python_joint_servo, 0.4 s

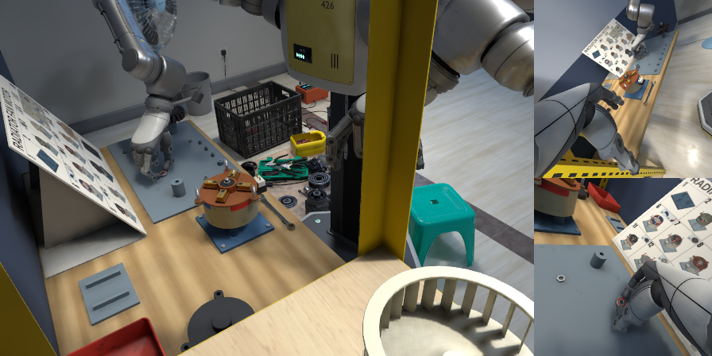R joints 97 57 -106 117 -129 46 -99, 558 -119 4, 0 0 -100, 94 34 0, 7, tips 17 34 122, 18 68 123, 7 47 80, -11 43 71. L joints 118 116 -123 115 -53 54 134, 438 390 187, -1 0 -100, -61 79 0, 104, tips 9 10 133, 26 -112 134, 7 -112 135, -11 -43 71. Torso joints 657. Base. Camera 930 704 553, -53 -63 -56, -72 69 -8
right.servo_j([1.692, 0.995, -1.843, 2.042, -2.247, 0.810, -1.721])
right.gripper.move(0.007)
right.move_thumb(0.017, 0.034, 0.122)
right.move_index(0.018, 0.068, 0.123)
right.move_middle(0.007, 0.047, 0.080)
right.move_ring(-0.011, 0.043, 0.071)
left.servo_j([2.065, 2.016, -2.149, 2.007, -0.932, 0.935, 2.340])
left.gripper.move(0.104)
left.move_thumb(0.009, 0.010, 0.133)
left.move_index(0.026, -0.112, 0.134)
left.move_middle(0.007, -0.112, 0.135)
left.move_ring(-0.011, -0.043, 0.071)
torso.move(0.657)
base.move(0.000, 0.000, 0.000)

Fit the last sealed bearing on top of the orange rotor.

right.servo_j([1.689, 0.994, -1.843, 2.043, -2.251, 0.811, -1.718])
right.gripper.move(0.000)
right.move_thumb(0.017, 0.039, 0.121)
right.move_index(0.019, 0.064, 0.122)
right.move_middle(0.007, 0.047, 0.075)
right.move_ring(-0.011, 0.043, 0.066)
left.gripper.move(0.103)
left.move_thumb(0.008, 0.010, 0.133)
left.move_middle(0.007, -0.113, 0.135)
